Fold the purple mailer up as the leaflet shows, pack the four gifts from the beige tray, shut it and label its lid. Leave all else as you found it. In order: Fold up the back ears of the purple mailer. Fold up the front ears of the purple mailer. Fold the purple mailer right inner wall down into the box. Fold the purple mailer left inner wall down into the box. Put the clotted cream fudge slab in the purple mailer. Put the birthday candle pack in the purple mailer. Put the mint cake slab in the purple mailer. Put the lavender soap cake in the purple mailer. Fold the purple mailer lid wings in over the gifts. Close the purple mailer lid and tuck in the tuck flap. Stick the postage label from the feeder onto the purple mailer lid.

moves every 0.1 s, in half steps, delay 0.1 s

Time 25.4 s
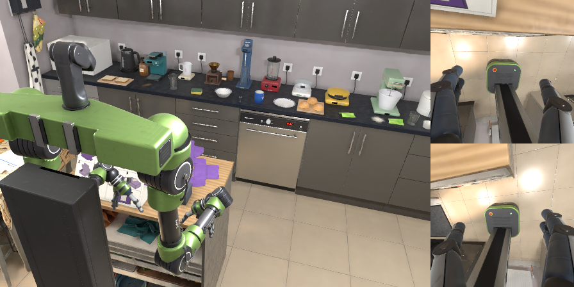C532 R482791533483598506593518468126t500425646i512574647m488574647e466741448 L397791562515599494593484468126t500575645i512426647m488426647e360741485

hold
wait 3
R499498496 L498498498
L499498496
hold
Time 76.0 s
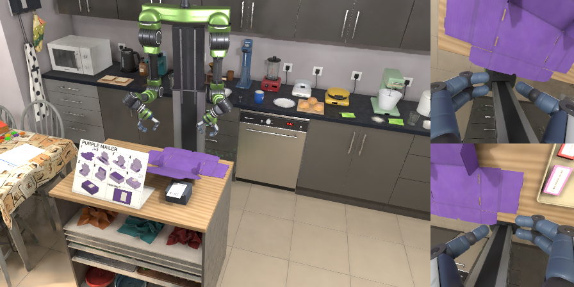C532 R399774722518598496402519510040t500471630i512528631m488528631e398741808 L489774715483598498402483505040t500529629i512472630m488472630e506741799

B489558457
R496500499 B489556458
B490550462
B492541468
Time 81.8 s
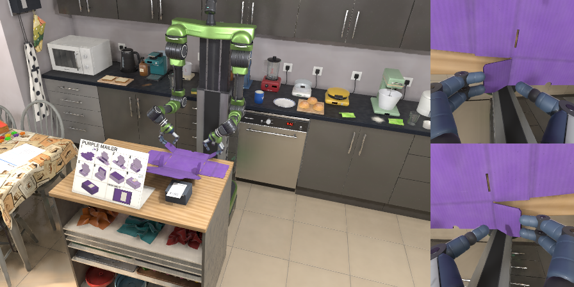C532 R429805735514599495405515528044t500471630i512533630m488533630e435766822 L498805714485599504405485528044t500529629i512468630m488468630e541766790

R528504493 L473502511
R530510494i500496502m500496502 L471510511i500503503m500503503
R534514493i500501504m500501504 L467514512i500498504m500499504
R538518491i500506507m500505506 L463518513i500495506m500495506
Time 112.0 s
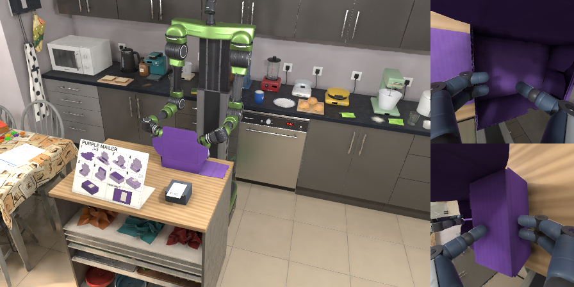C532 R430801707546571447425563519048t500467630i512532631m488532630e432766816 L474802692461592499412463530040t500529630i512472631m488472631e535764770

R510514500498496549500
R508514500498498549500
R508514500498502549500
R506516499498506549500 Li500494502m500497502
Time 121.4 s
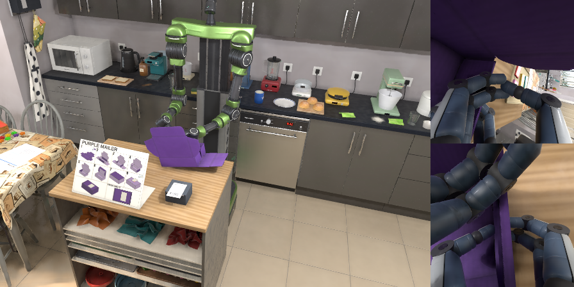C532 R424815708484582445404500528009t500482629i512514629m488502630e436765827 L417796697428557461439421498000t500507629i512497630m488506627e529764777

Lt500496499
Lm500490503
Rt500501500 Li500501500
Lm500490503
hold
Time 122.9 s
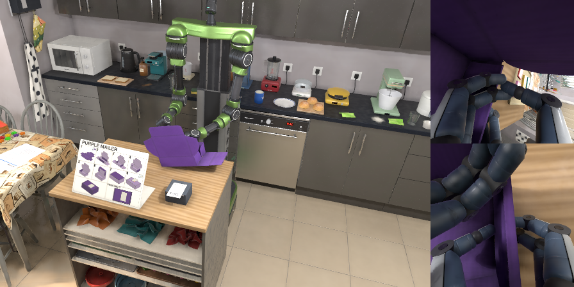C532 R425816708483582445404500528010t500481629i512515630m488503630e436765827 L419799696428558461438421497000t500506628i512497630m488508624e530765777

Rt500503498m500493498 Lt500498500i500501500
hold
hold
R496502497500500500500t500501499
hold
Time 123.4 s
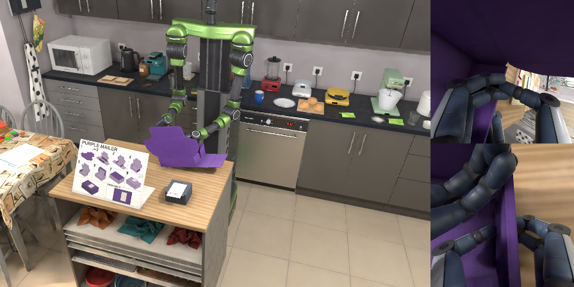C532 R425816708483582445404499529009t500483628i512515630m488505632e436765828 L420800696428557461439421498000t500504627i512497630m488505624e530765777

Rm500492496
hold
R498502498
R496502499500500500500
Rt500501500
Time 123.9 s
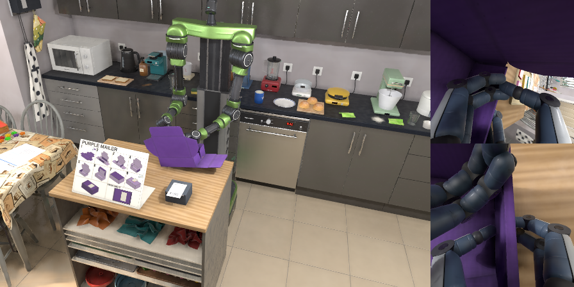C532 R425816709483582445404499529009t500483628i512515630m488504632e436765828 L419800696427557461439421498000t500504627i512497630m488505624e530765777

hold
Rm500492496
hold
Rm500494497 L493508505
Rt500501500m500498499 L486472507t500506502i500495501m500487507
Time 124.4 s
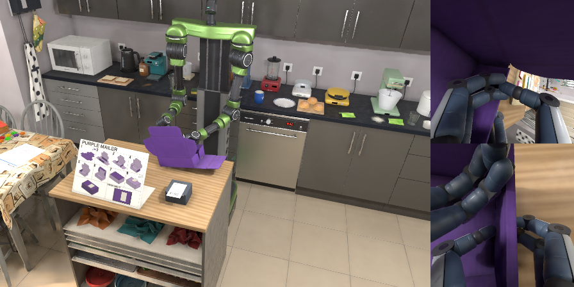C532 R424816709482582446404498529009t500483628i512515630m488504632e436765828 L419801696427557461439421498000t500503627i512496630m488504624e530765777

Rt500499500i500501500m500501500 L484430507t500516502i500484501m500476507
Rt500497500i500503500m500502500 L518406504498500500500t500520502i500480500m500473505
R502494498t500496500i500504500m500504500 L564410497498502498500t500521501i500482500m500480502
R506458499498498498500t500495500i500505500m500505500 L607440497500512492500i500487499m500486500
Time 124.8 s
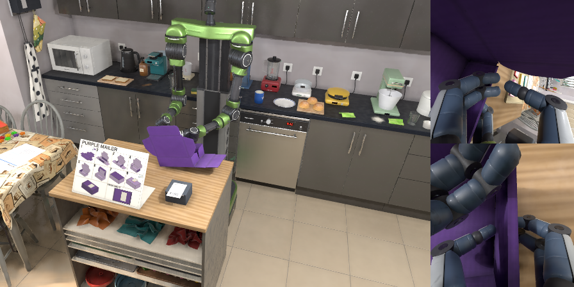C532 R424817708483582446404499529011t500482628i512516630m488505632e436765828 L417792697428558461438421498013t500516629i512485631m488486630e530765779

R509418498501498496500t500488500i500512500m500517499 L627468497501520484500i500493500
R509386498509500496500t500490501i500510501m500522499 L630488502503528476500t500503500
R507380497520500494500t500495501i500506501m500518499 L629500506504534470500
R515396497531500490500 L625504507505538466500
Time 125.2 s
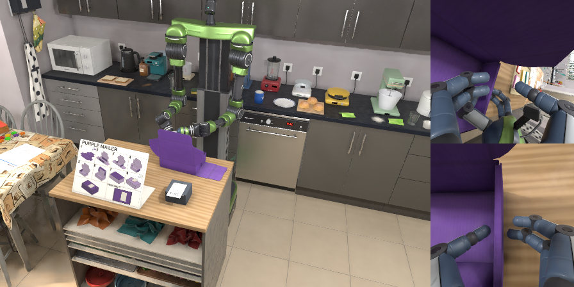C532 R425806708484583447404500528033t500472629i512526630m488518631e436765827 L437785696429563468433426504039t500528629i512473630m488473630e537766784

R526418493537500487500 L625508507503538466500
R545452489540500484500m500501500 L631508500503534466500
R564482485540498484500 L635510491505528466500
R579524481533498486500 L637510479505520466500
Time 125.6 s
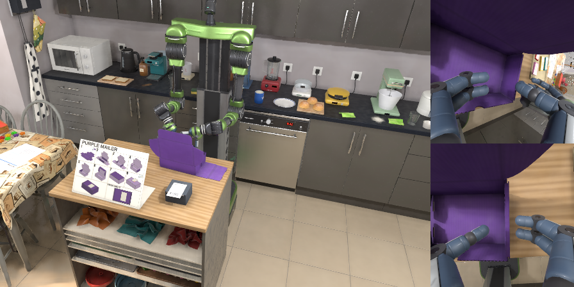C532 R429791707490592463404501528039t500471630i512528631m488528631e433766813 L458786698437576483423439518040t500529629i512472631m488472630e538766783

R582552480524498491500 L637512469504514468500
R569562483 L636512462504510470500
R551552490 L635514458504508470500
R527532495500500498500 L631520457504508468500
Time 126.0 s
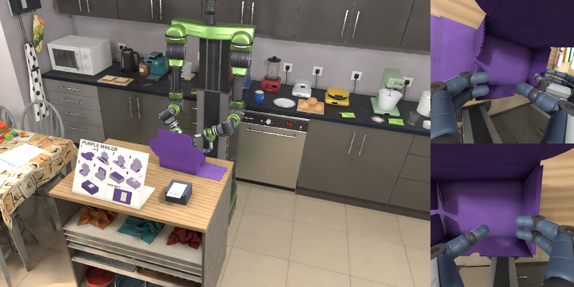C532 R442798704496598479404502528039t500471630i512528631m488528631e433765804 L481788693450586491415453524040t500529629i512472631m488472630e538765778

L628530454507506467500
L620544453510504463500
R502500502 L612556453511502464500
L590552461511498467500
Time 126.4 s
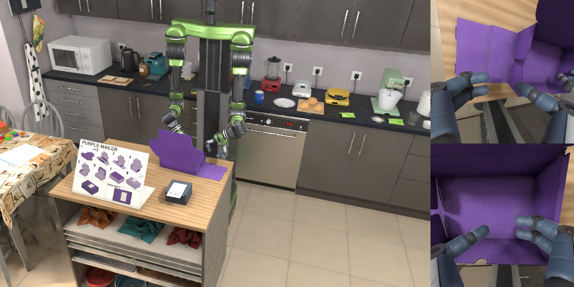C532 R445802703497598479404503528039t500471630i512528631m488528631e433765804 L503793686466594495409468526040t500529629i512472631m488472630e540764769

L565540472507498477500
L537522487503498486500
L517510495500498492500
hold
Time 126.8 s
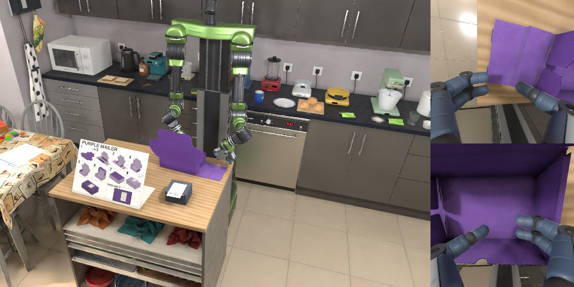C532 R446802703497598479404503528039t500471630i512528631m488528631e433765805 L516801680480598500405481523040t500529629i512472631m488472630e541762762

hold
hold
hold
hold
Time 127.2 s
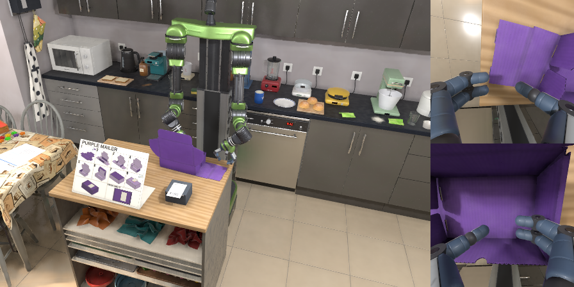C532 R446802703497598479404503528039t500471630i512528631m488528631e433765805 L517801680482598500404483523040t500529629i512472631m488472630e541762762

hold
hold
R499498504
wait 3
R499530496500504500500 L495524487502508498500
R498562489500508500500 L489552473506516499500
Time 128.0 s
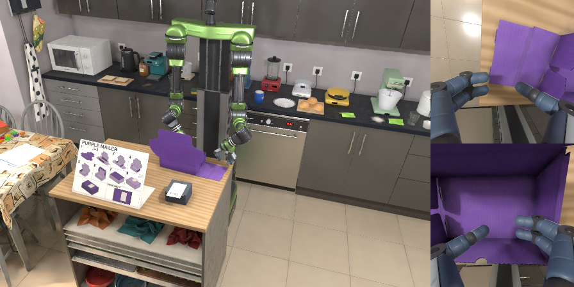C532 R445802703497598479404503528039t500471630i512528631m488528631e433765805 L516801680482598500404483523040t500529629i512472631m488472630e541762762

R497586487500510500500 L485574464507518497500
R497590487500508500500 L486580467507516497500
R497576493 L490568478504512499500
R500554498 L496550491
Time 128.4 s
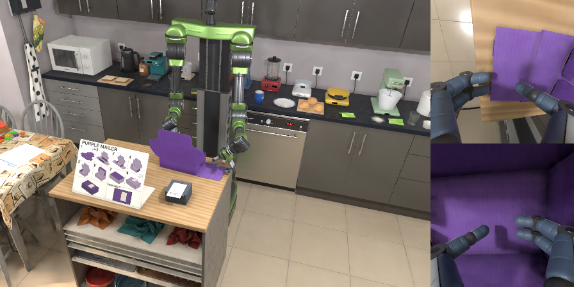C532 R445816701496598480405503532039t500471630i512528631m488528631e434765804 L514814674483598506407482531040t500529629i512472631m488472630e540759753

R500530502498502500500 L498528500
hold
Rt500499501
Rm500501504 L498504500
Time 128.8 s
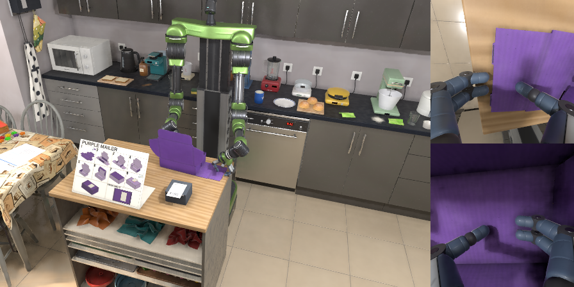C532 R445818700496598479406503533039t500472629i512528631m488527628e433765804 L514818674483598506407482533040t500529629i512472630m488472630e540758750

Rm500501505
hold
Rt500499502m500502506 L495502503m500499501
Rm500502507 L487502505i500499501
L480502508
Rt500498502m500503507 L476502509
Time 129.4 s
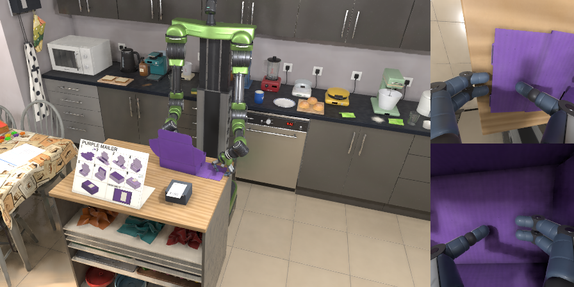C532 R445818700496598479406503533039t500471629i512528631m488527628e433765804 L514818674484598506407483533040t500529629i512472630m488472630e540758750

Rm500503508 L480496508i500499501
Rm500504508 L484488507i500500501m500501501
L487478505
L485470505i500504500m500505500
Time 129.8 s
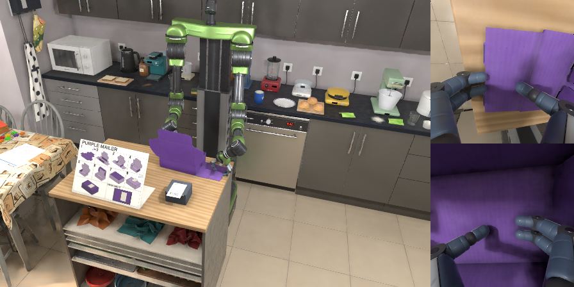C532 R445818700496598479406503533039t500471629i512528631m488527629e433765804 L511817675484599506407483533044t500529629i512468632m488468632e539758751

Rm500505508 L482464507i500506499m500507499
L478460510i500508498m500509498
L473460511i500509497m500510497
Rm500505509 L469464512i500511496m500512496
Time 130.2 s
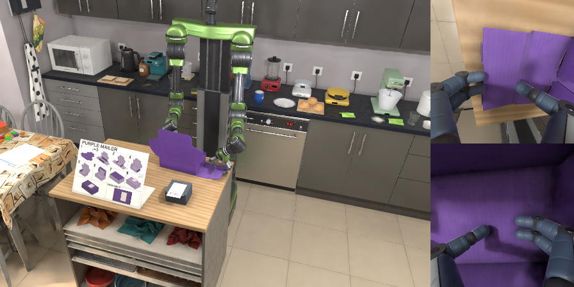C532 R445818700495598480406502533039t500472629i512528631m488527629e434765803 L510812675484599506407483533046t500529629i512466633m488465633e539759752

Rt500497502m500506509 L467468514i500512496m500513496
L465472513i500512496m500513496
L465480513i500512497m500513497
Rt500498501 L467490514i500511498m500512498
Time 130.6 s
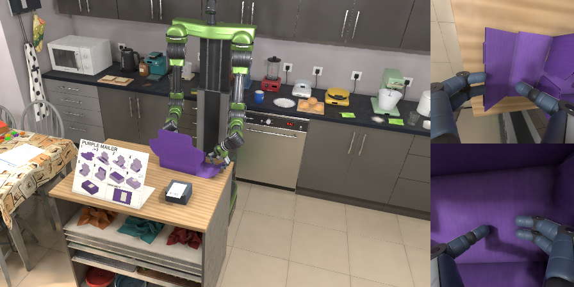C532 R445818700495598480406502533039t500471630i512528631m488528630e434765803 L507806676484599505407483533044t500529629i512468631m488468631e538759753

Rt500498500 L465500513
Rm500507508 L463508513i500504501m500505501
L460512514i500500503m500501503
R501524504m500509509 L458516514503500507500i500496505m500497505
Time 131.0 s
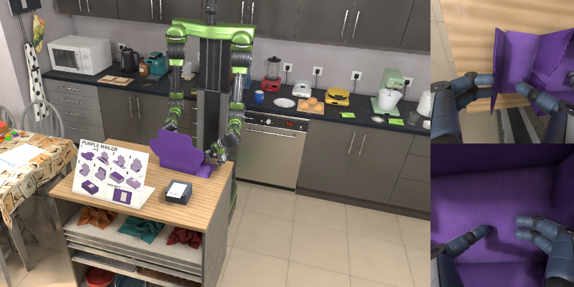C532 R445818700495598480406502533040t500470630i512528631m488527630e433765803 L501803678484599506407483533031t500529629i512481626m488481626e536759754

L458518514504500511500i500493506m500494506
Rt500500499 L458520514505500513500i500490507m500491507
Rt500501500m500510509 L465518511i500487508m500488508
Rt500502500m500511509 L478514508505500507500i500489505m500489506
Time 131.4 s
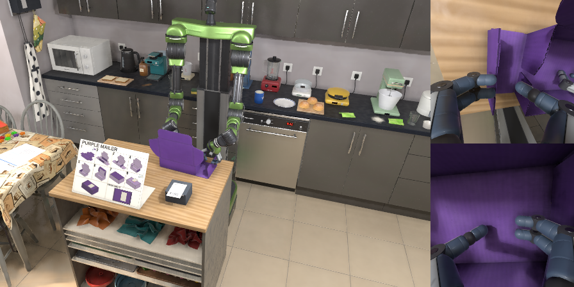C532 R445818700495598480406502533041t500469630i512528631m488526630e433765803 L495803681480598507408479533031t500529629i512481628m488481628e535760755

Rt500502500 L502508502500498512500i500496500m500493502
Rm500511509 L531516498494494521500i500500498
L554526495487492532500
Rm500511509 L565532493484490538500m500501498
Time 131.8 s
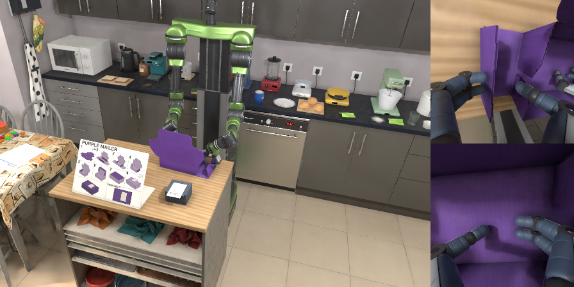C532 R445818700495598480406502534039t500471630i512528631m488527630e434765803 L494806681473596507409473532042t500529629i512471632m488469633e536761757

Rm500512509 L562532494487490536500i500501499m500503498
L548524495488492528500m500503498
L531516498492494517500
Rm500512509 L515508499
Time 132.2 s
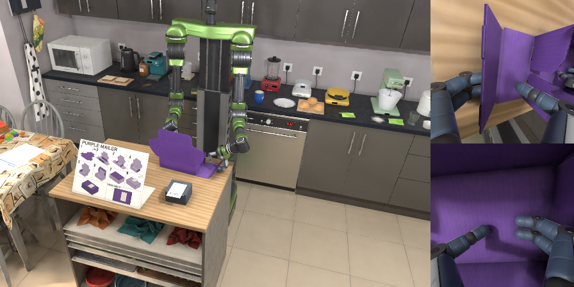C532 R445818700495598480406502534040t500471630i512528631m488528630e434765803 L504810680454589498415457530041t500529629i512472630m488471631e541762762

hold
Li500500501
L500500500500500500500
hold
Lt500496500i500504500m500505500
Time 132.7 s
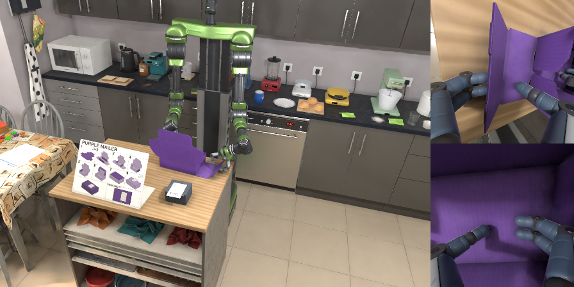C532 R445818700495598480406502534040t500471630i512528631m488528630e434765803 L506811680451587495416455530040t500529629i512472630m488471631e542762763

Rm500513509 Lt500495500i500505500
Lt500495500i500505500m500505500
Lt500495500i500505500m500505500
Lt500495500i500505500m500505500
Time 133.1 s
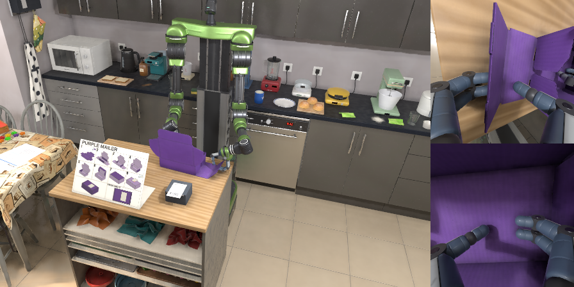C532 R445818700495598480406502534040t500471630i512528631m488528630e434765803 L506811680451587495416455530032t500525629i512476631m488476631e542762763

Lt500495500i500505500m500505500
Lt500495500i500505500m500505500
Lt500495500i500505500m500505500
Lt500495500i500501500m500505500
